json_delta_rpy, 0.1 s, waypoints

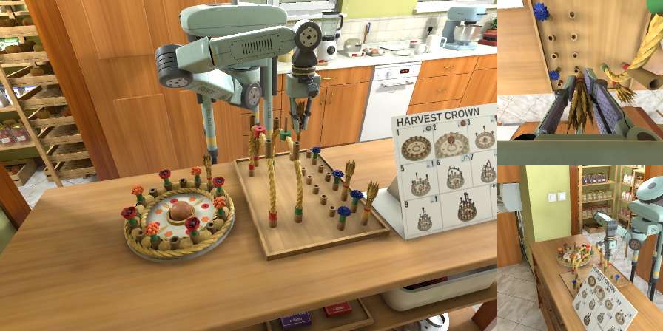R 546 107 184, 0 0 -100, -6 -100 0, 17. Base. Camera 1245 -202 522, -82 17 -54, 23 97 -4

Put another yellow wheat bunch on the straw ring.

{"arm": {"position": {"x": -17.6, "y": -10.3, "z": 21.8}, "rotation": {"roll": -0.1, "pitch": 0.0, "yaw": -2.6}, "grip": 0.08}, "base": {"forward": -0.3, "left": 0.2, "turn_left": 0.0}}
